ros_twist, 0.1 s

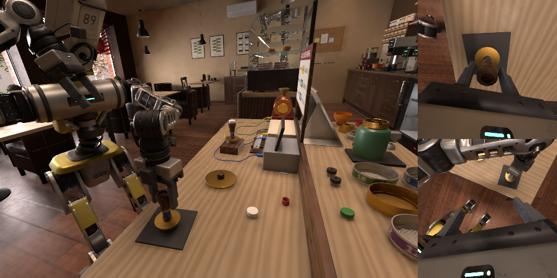R 331 -57 344, 25 35 -90, 82 -57 0, 110. L 539 -21 88, 0 0 -100, 98 19 0, 52. Base. Camera 899 -241 406, -62 70 -36, 77 64 -6

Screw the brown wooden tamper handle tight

right_twist: {linear: {x: 0.000, y: 0.000, z: 0.000}, angular: {x: 0.00, y: 0.00, z: 0.00}}
right_gripper: {position: 0.110}
left_twist: {linear: {x: 0.000, y: 0.000, z: 0.000}, angular: {x: -0.03, y: 0.03, z: 0.23}}
left_gripper: {position: 0.052}
cmd_vel: {linear: {x: 0.000, y: 0.000}, angular: {z: 0.00}}
